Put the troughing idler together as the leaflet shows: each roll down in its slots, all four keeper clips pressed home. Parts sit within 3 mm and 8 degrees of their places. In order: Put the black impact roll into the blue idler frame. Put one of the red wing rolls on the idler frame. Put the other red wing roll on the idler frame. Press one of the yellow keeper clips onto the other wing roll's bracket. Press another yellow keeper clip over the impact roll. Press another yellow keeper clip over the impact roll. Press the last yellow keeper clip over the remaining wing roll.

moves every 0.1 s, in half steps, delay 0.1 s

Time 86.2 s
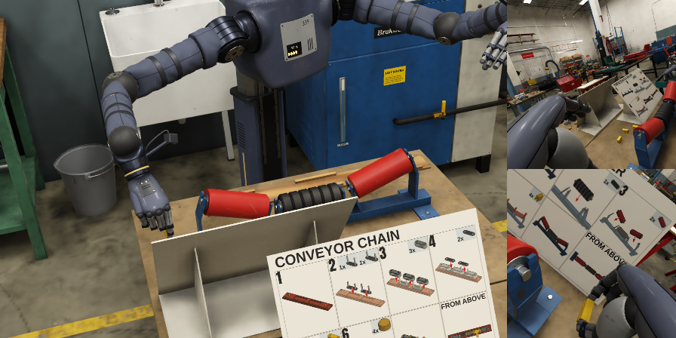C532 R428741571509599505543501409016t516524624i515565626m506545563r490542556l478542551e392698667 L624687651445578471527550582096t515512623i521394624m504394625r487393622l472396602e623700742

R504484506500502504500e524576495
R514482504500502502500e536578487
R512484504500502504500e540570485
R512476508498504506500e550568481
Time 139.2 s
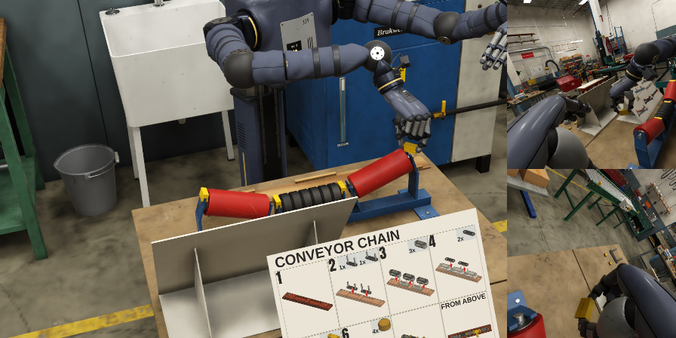C532 R571714605491598484572495431015t514526624i515567625m506545563r490543556l478542551e478672632 L624687651445578471527550582096t515512623i521394624m504394625r487393622l472396602e623699743

R504488520504528498500
R502488520506526498500
R501490522506526498500e522484507
R497500524506526498500
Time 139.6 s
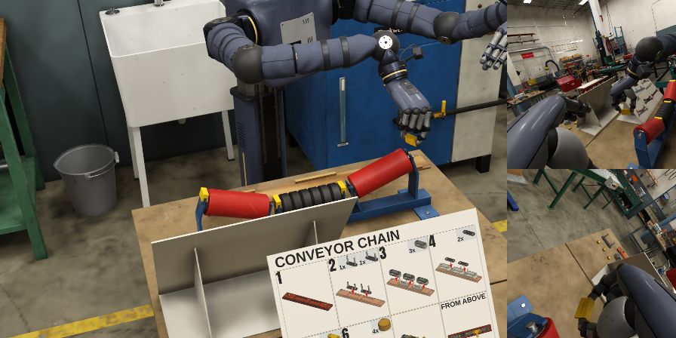C532 R572711610491599490556497417015t514526624i515567625m506545563r490543556l478542551e482669633 L624687651445578471527550582096t515512623i521394624m504394625r487393622l472396602e623699743

R493510526506526498500
R489516528506528500500
R487516526506526500500
R489520522506522500500t503516496
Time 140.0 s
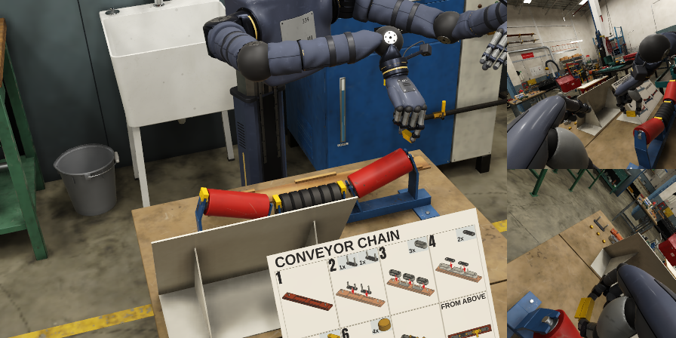C532 R571713616491599496537500407015t514526624i515567625m506545563r490543556l478542551e485670634 L624687651445578471527550582096t515512623i521394624m504394625r487393622l472396602e623699743

R494522518504516498500
R500524514502510500500
R504526510502506500500
R506522506
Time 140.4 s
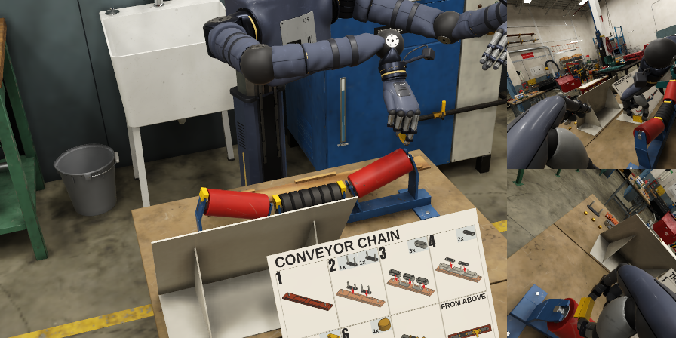C532 R570718620491600500526502404015t515526624i515567625m506545563r490543556l478542551e487672634 L624687651445578471527550582096t515512623i521394624m504394625r487393622l472396602e623699743

R504518502
R502510502
hold
hold
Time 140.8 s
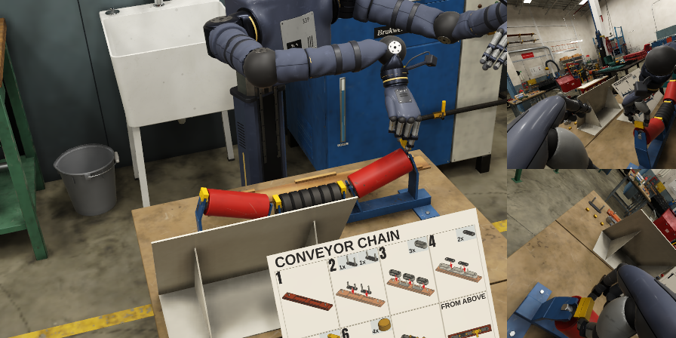C532 R571722620491600500526502403015t515526624i515567625m506545563r490543556l478542551e487674634 L624687651445578471527550582096t515512623i521394624m504394625r487393622l472396602e623699743

R500504500496498500500
R502508500494496498500e498496500
R502510500
R502508500498500500500
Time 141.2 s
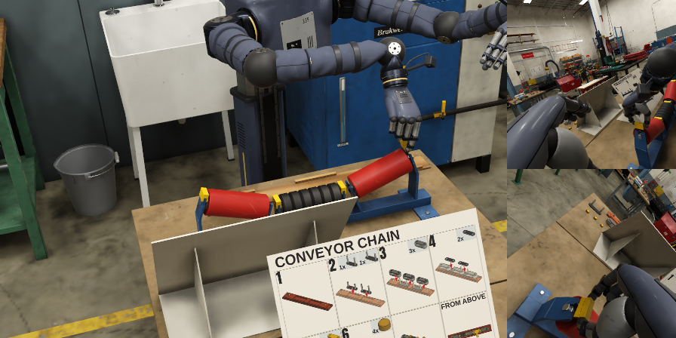C532 R571723620492600497528500404015t515526624i515567625m506545563r490543556l478542551e487673634 L624687651445578471527550582096t515512623i521394624m504394625r487393622l472396602e623699743

R502508502
R502506502
hold
hold
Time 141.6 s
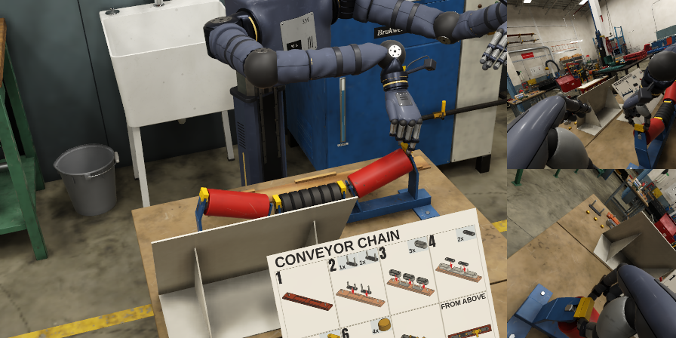C532 R571724620492600497527499404015t515526624i515567625m506545563r490543556l478542551e488674634 L624687651445578471527550582096t515512623i521394624m504394625r487393622l472396602e623699743

Rt500516496
hold
hold
R500502502
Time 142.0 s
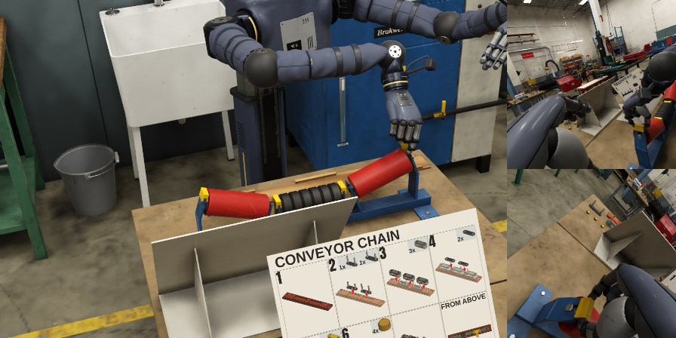C532 R571724620492600497527499404015t514526624i515567625m506545563r490543556l478542551e488674634 L624687651445578471527550582096t515512623i521394624m504394625r487393622l472396602e623699743

hold
R502502500500498500500
R502502500
R502506500
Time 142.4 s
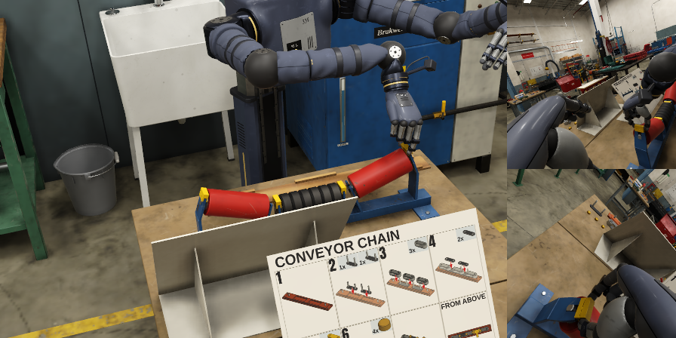C532 R572725620492600497528499404015t514526624i515567625m506545563r490543556l478542551e488674634 L624687651445578471527550582096t515512623i521394624m504394625r487393622l472396602e623699743

R502508502
R502506502
R502504500
R502506500
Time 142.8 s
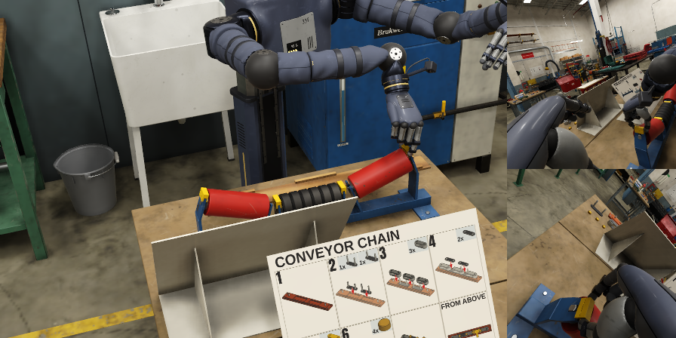C532 R572726620492600497528499404015t514526624i515567625m506545563r490543556l478542551e489675635 L624687651445578471527550582096t515512623i521394624m504394625r487393622l472396602e623699743

hold
R500506500t503516496i503483495
hold
hold
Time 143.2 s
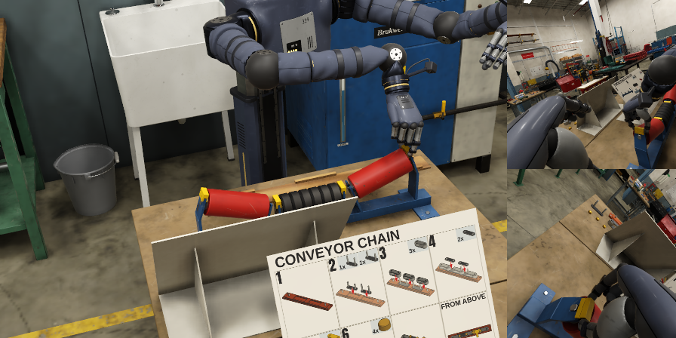C532 R572727621492600497528499404015t514526624i515567625m506545563r490543556l478542551e489675635 L624687651445578471527550582096t515512623i521394624m504394625r487393622l472396602e623699743

R502506498
R502510500
R502512498
R502512498
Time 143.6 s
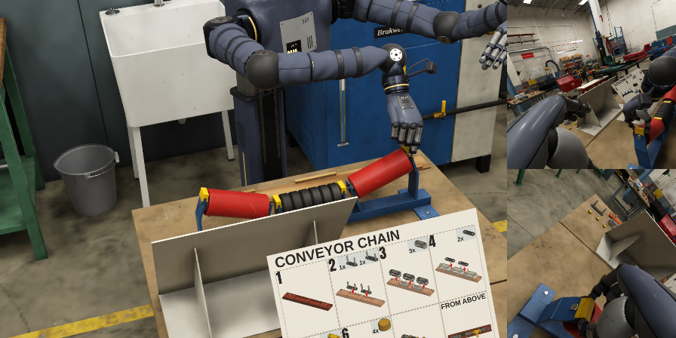C532 R572727621492600497528499404016t514525624i515567625m506545563r490543556l478542551e489676635 L624687652445578471527550582096t515512623i521394624m504394625r487393622l472396602e623699743

hold
R502512498
hold
hold
R500508498
R498502496
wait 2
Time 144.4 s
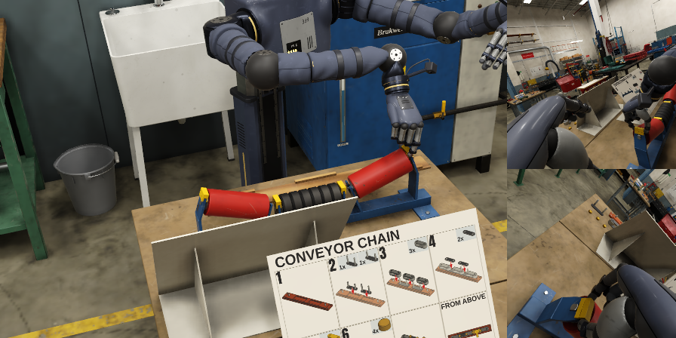C532 R572727621492600497528500404016t514525624i516567625m506545563r490543556l478542551e488676634 L624687651445578471527550582096t515512623i521394624m504394625r487393622l472396602e623699743

hold
R500500498496502500500t502509498i501492498
R500498500494502498500t499500500i500499500
R500498500492502496500t500498500i500501500
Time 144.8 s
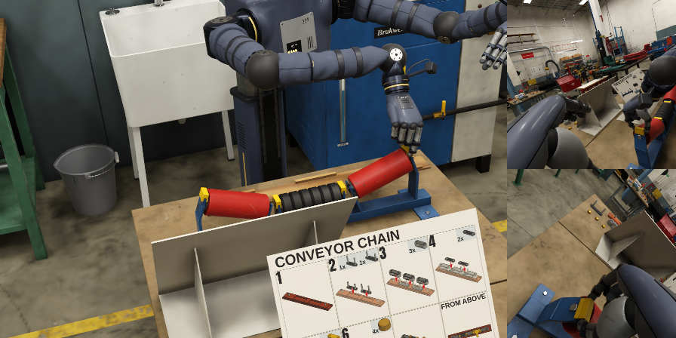C532 R572727621492600495527497404017t514524624i516567625m506545563r490543556l478542551e489675635 L624687651445578471527550582096t515512623i521394624m504394625r487393622l472396602e623699743

R500498500494502498500t500497500i500503500
Rt500497500i500504500
hold
R500498500i500502500m500499504r500498503l500499501
